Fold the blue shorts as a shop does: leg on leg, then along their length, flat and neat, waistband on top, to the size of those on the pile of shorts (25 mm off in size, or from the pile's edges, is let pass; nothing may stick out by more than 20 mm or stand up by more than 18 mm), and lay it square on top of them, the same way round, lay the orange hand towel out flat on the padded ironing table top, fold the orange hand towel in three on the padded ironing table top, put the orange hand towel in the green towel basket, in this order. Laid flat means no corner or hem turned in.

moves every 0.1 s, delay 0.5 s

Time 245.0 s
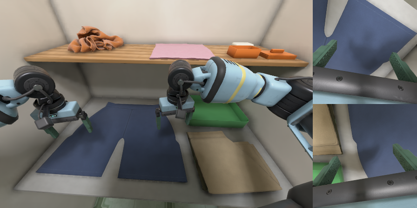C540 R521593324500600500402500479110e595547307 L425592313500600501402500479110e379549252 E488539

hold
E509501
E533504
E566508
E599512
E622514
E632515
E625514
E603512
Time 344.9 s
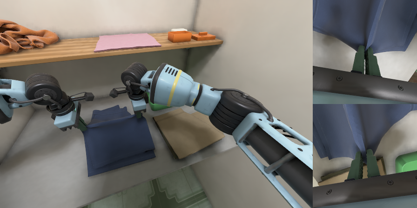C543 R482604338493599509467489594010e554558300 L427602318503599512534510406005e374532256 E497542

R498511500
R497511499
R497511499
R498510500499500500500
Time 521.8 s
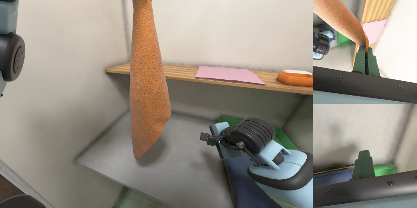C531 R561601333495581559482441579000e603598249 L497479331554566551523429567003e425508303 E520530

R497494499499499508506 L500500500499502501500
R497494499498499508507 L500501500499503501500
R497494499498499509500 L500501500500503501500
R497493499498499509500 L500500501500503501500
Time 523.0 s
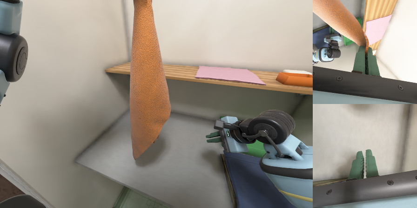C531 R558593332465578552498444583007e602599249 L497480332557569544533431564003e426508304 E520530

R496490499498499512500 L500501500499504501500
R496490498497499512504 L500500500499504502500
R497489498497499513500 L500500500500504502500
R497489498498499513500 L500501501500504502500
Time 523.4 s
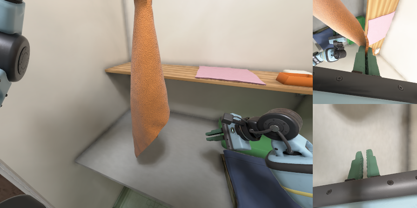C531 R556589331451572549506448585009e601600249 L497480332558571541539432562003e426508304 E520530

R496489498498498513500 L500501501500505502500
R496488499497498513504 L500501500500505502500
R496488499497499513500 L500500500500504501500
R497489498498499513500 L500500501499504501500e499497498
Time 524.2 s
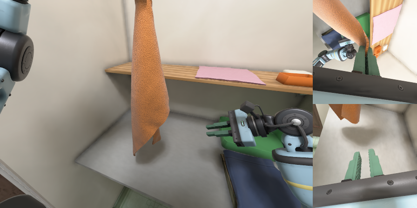C531 R553580329425551541521460589017e597602250 L497481332559574532550435557003e428508304 E520530

R497489498498499512500e489506502 L499500500500504502500
R497488498497499512503 L500500500500504502500
R498488499497498512500 L500500500500504501500
R498490499498498512500 L500501500500504501500
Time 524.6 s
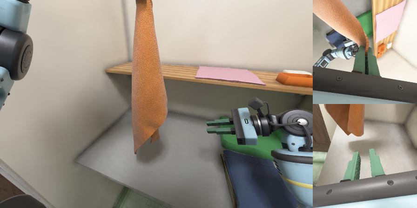C531 R551575329415538537526468591020e594604250 L497481333559576528555437554003e429507304 E520530

R498490499498499511500 L500501501500504502500
R498490499498499511503 L500500501499504502500e501496496
R498489499498499511500 L500500500499503501500
R499490499498499510500 L499500500500503501500
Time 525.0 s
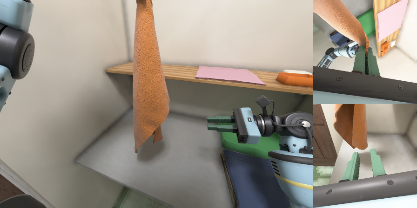C531 R550569328409523534529477593023e590606251 L497481333559577524560438551003e430506304 E520530

R499491499498499509500 L499501500500503501500
R499492499498499509500 L500500501500503501500
R499492499498499509500 L500500501500503501500
R499492499499499509503 L500500500500503502500
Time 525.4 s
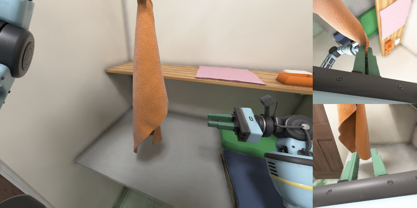C531 R549565328406508532531486594026e587608251 L497481333559578520564440548003e431505303 E520530

R499492499499499508500 L500501500500503501500
R499493499498499507503 L500501500500503501500
R499494500498500507500 L500500500500502501500
R499494500499500506500 L500500500500502501500
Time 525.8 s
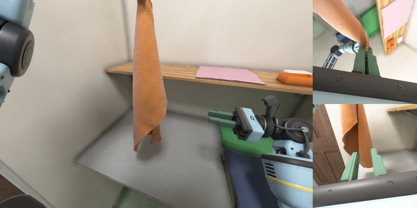C531 R549561327405496531531493595026e584609251 L497481333558579517567441545003e432505303 E520530

R500496499500499503500
hold
hold
hold
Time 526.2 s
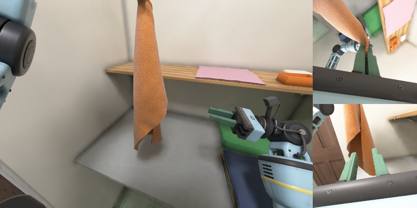C531 R549558327406485530531499595030e581610251 L497482333558580514570442542003e433504302 E520530

hold
hold
hold
hold
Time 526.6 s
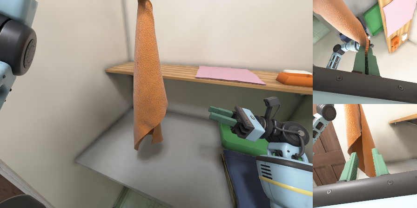C531 R549557327406483529530500595030e580610251 L497482333557581514571443542003e433504302 E520530

hold
hold
hold
hold
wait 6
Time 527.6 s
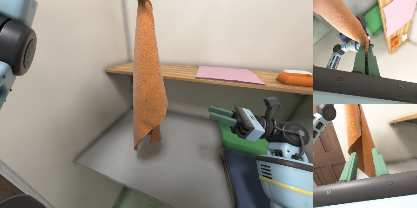C531 R549557327406483529530500595030e580610251 L496482333557581514571443542003e433504302 E520530

hold
hold
hold
hold
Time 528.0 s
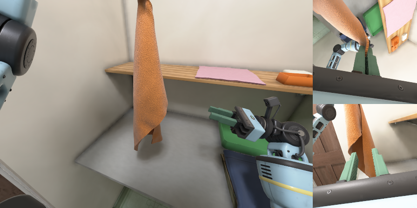C531 R549557327406483529530500595030e580610251 L496482333557581514571443542003e433504302 E520530

hold
hold
hold
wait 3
R499499500500500501500
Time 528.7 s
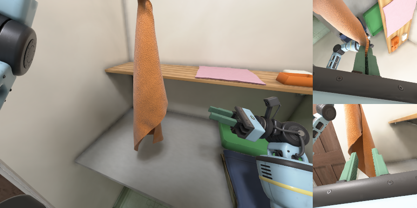C531 R549557327406483529530500595030e580610251 L496482333557581514571443542003e433504302 E520530

R498498501499501502500
R497496502498501502500
R496494503498501503500
R495491504497501504500e501500500
R493490504496502505500e503500498
R492488504496502506500e502500498
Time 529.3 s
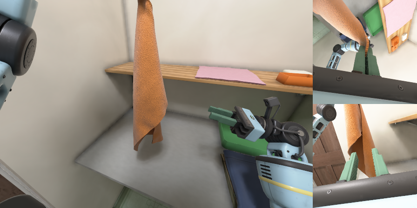C531 R548556327406482530530501595030e580611251 L496482333557581514571443542003e433504302 E520530

R491487505495502508500e501501499
R490486505494501509500e501501499
R489484505494501510500e501501499
R489483505493501511500e501501499
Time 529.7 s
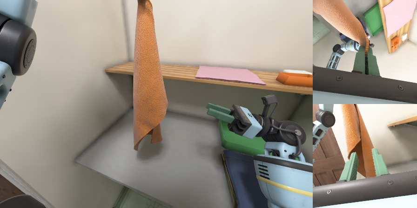C531 R546553329408478533532507594030e580611251 L496482333557581514571443542003e433504302 E520530

R488483504492501513500e501502498
R487483504492501514500e501501498
R487483503491500515500e501501498
R487483503490499516500e501501498
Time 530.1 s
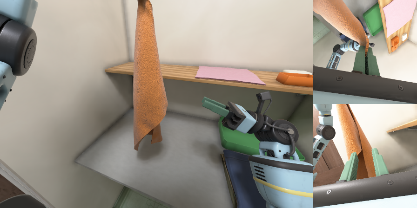C531 R541546331412469537532519593030e580611251 L496482333557581514571443542003e433504302 E520530

R488485502489498517500e502502498
R488486501489498518500e502502497
R488487500488497519500e502502497
R489490499487496520500e501502497
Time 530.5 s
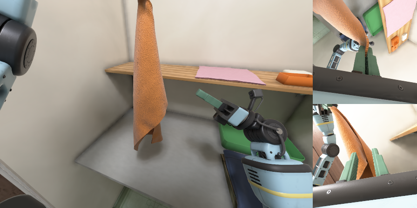C531 R536539333420457542527537589030e581611250 L497482333557581514571443542003e433504302 E520530

R490494499487496521500e501503497
R491496499487496522500e502502497
R492499499486495522500
R493502499485495523500
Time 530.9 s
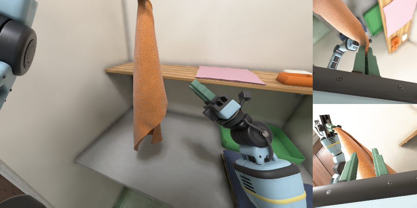C531 R530532333432445548511558581030e582612249 L497482333557581514571443542003e433504302 E520530

R494506498485495523500
R495511498485495523500e500504496
R496515498485495524500e501503496
R497518497485495524500e502502497
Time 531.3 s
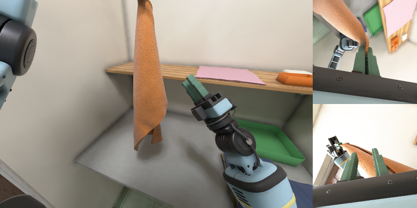C531 R526531333448436557484573567030e583612248 L496482333557581514571443542003e433504302 E520530

R499521496485496523500e502502497
R500526496485497523500e503502496
R500528495485498522500e503501497
R501530493485498522500e503502497
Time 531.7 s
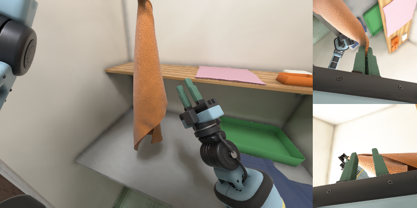C531 R524535332467436569452574546030e584613246 L496482333557581514571443542003e433504302 E520530

R501532492486499521500e502502497
R502534491486500520500e502502497
R503535490486501519500e502501496
R504535488487502518500e502501497
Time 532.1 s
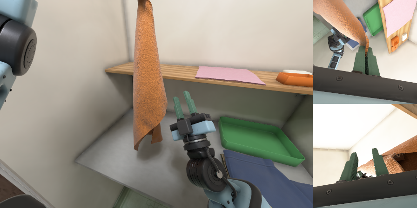C531 R523546330485445582425561527030e585614245 L497482333557581514571443542003e433504302 E520530

R504533487488503516500e502501497
R505534486488503515500e502502497
R506532486489504514500e502501498
R506530485490504512500e501501498
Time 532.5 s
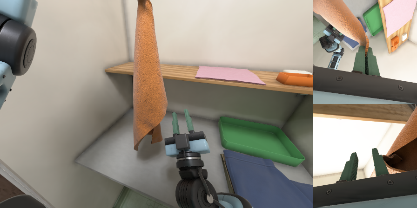C531 R524561326499461592409539516030e586615243 L497482333557581514571443542003e433504302 E520530

R505527485491504511500e501501498
R505525486492505510500e500501498
R505522487493505508500e500501498
R505520487493504507500e501501498
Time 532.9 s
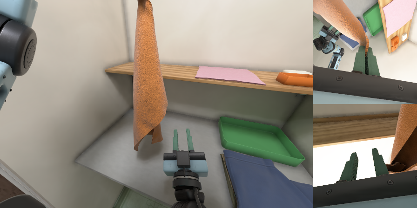C531 R527576319511479597403520515030e587616241 L496482333557581514571443542003e433504302 E520530

R505517488494504506500e501501499
R504513490496503505500e501501499
R503510493497502504500e501501499
R502508495498502503500e500500499
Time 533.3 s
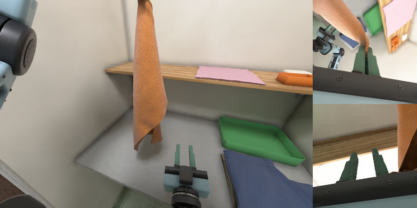C531 R529587313519493598402507520030e588617240 L497482333557581514571443542003e433504302 E520530

R501505497
R501502499499501500500
hold
hold
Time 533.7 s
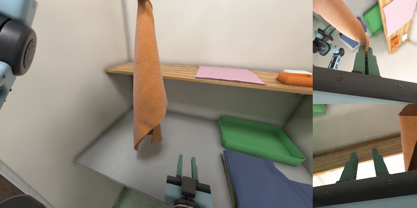C531 R531593308524502597403501524030e589617239 L496482333557581514571443542003e433504302 E520530

hold
hold
hold
L501499500 B500501500
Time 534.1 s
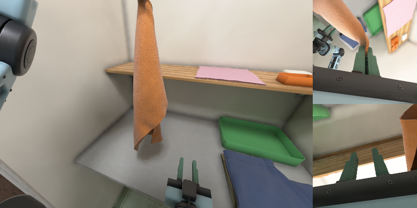C531 R531595308525503597403500525030e588617239 L496482333557581514571443542003e433504302 E520530

L503499499 B500503500
L505500498 B500505500
R499500500 L506500498 B500507500
L508500497 B500510500
L510500496 B500512500
L511500495 B500513499
L512500495 B500514499
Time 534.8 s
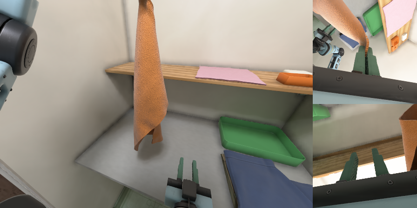C531 R531595308525503597403500525030e588617239 L498482333557581514571443542003e434504302 E520530

L514500495 B500515500
L514500495 B500515500
L513500495 B501515500
L513499495 B501514500
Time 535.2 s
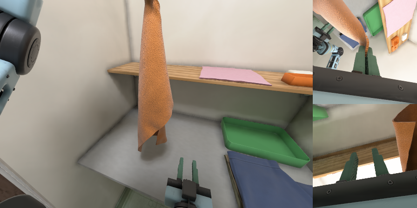C531 R531595308525503597403500525030e588617239 L502482331557581514571443542003e437503302 E520530

L513500496 B500513500
L512500495 B500512499
L510499495 B500511499
L508499497 B500509500
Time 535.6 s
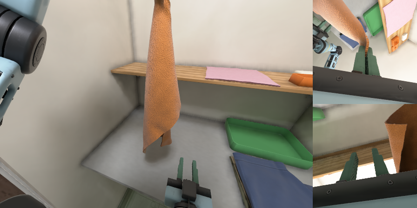C531 R531595308525503597403500525030e588617239 L508482329557581514571443542003e440503302 E520530

L506500498 B500507500
L504500498 B500505500
hold
hold
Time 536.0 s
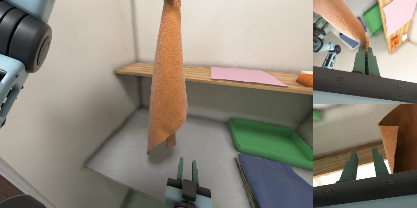C531 R531595308525503597403500525030e588617239 L513482327557581514571443542003e443502301 E520530

L501500500
L501500500
hold
hold
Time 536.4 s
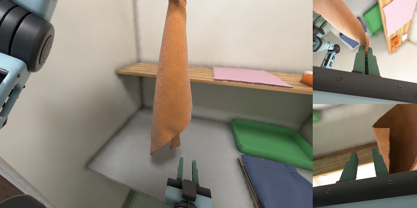C531 R531595308525503597403500525030e588617239 L515482327558581514571443542003e444502301 E520530

hold
hold
hold
hold
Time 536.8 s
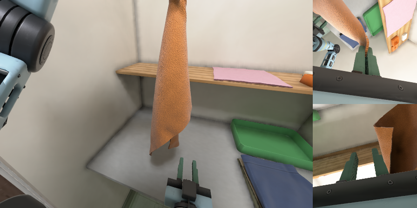C531 R531595308525503597403500525030e588617239 L515482327557581514571443542003e444502301 E520530

hold
hold
hold
R499500500500500500504
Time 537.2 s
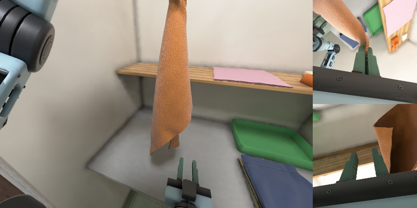C531 R531595308525503597403500525030e588617239 L515482327557581514571443542003e444502301 E520530

R496501502
R492502504500500500507
R489503506500499500500
R488503508501499500506
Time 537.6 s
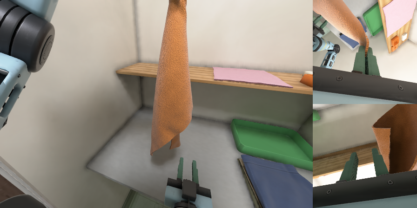C531 R531595308525503597403500525030e588617239 L515482327557581514571443542003e444502301 E520530

R488503509
R488503510500499500507
R489503511500499500500e493497507
R491502511501499500506e494496508
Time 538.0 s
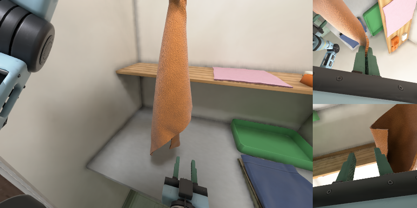C531 R528595309525503597403500525039e585618240 L515482327557581514571443542003e444502301 E520530

R493502511
R495501511
R498501512500499500500
R500501512
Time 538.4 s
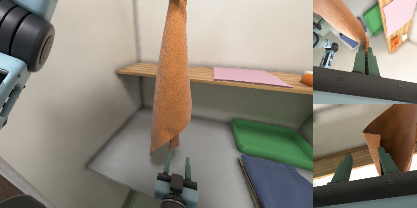C531 R523597314524502597403500524052e581617243 L515482327557581514571443542003e444502301 E520530

R501501513
R501501514
R502500513
R503500512e502494506
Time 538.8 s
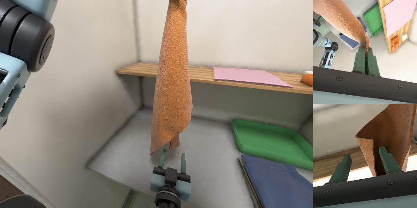C531 R521597319523502597403500523058e579616245 L515482327557581514571443542003e444502301 E520530

R503500512
R503500510
R502500505
hold
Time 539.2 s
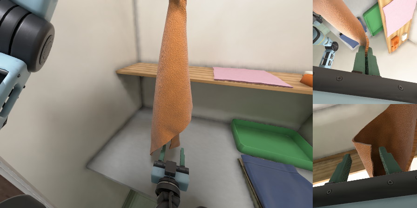C531 R521598325523502597403500523058e579615246 L515482327557581514571443542003e444502301 E520530

R500500500
hold
R500500500500500500484
hold
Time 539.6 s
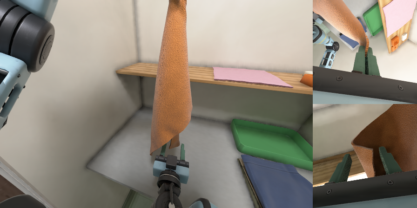C531 R522598329523502597403500523058e579613248 L515482327557581514571443542003e444502301 E520530

R500500501
hold
hold
R500500500500500500486
hold
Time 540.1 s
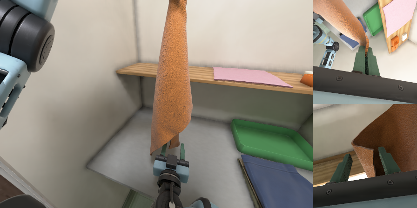C531 R522598329523502597403500523043e579613248 L515482327557581514571443542003e444502301 E520530

R500500501500500500497
hold
hold
R500500500500500500490
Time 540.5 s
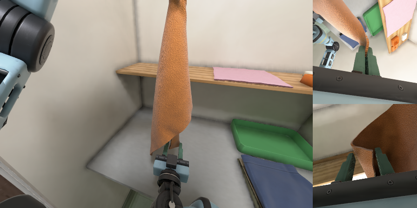C531 R522598329523502597403500523029e579613248 L515482327557581514571443542003e444502301 E520530

R500500500500500500490
R500500500500500500497
hold
hold
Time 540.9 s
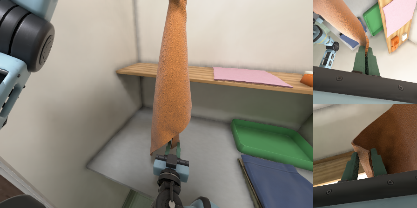C531 R522598329523502597403500523026e579613248 L515482327557581514571443542003e444502301 E520530

hold
R500500500500500500494
R500500500500500500494
hold
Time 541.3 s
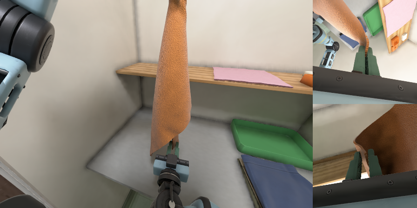C531 R522598329523502597403500523013e579613248 L515482327557581514571443542003e444502301 E520530

hold
hold
hold
hold
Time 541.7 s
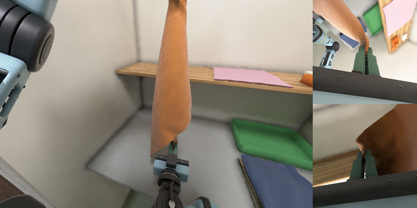C531 R522598329523502597403500523004e579613248 L515482327557581514571443542003e444502301 E520530

hold
hold
hold
hold
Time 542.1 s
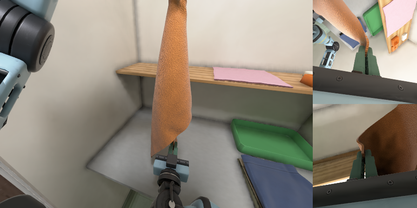C531 R522598329523502597403500523004e579613248 L515482327557581514571443542003e444502301 E520530

hold
hold
hold
hold
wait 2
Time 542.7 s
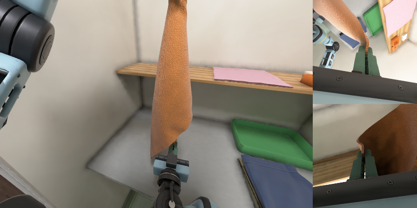C531 R522598329523502597403500523004e579613248 L515482327557581514571443542003e444502301 E520530

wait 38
R501499500500500499500
R503498501499500497500
R505496501498501496500
R506494501497501495500
R507494501497500494500
R508493501497500493500
R509492501497501493500
R510491502496501493500
R510490502496501492500e509489507
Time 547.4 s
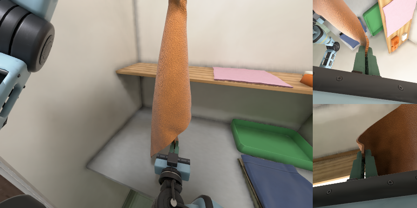C531 R524596330524503597403506524004e581612249 L515482327557581514571443542003e444502301 E520530

R511489501496501491500e509487507
R512489501496501491500e509488506
R513488502495501491500
R513488502495501491500
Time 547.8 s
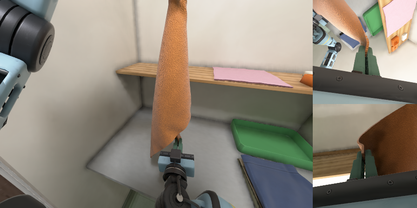C531 R528593330525505597404518524004e584609251 L515482327557581514571443542003e444502301 E520530

R514486501495501490500
R515485501495501490500
R515485502494500490500
R515485502494499489500
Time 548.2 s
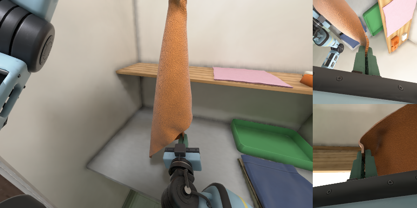C531 R533588331527508596408532523004e588604254 L515482327557581514571443542003e444502301 E520530

R515485501494499489500e515480504
R516485501493499489500
R516484501492498488500
R517483501492498488500
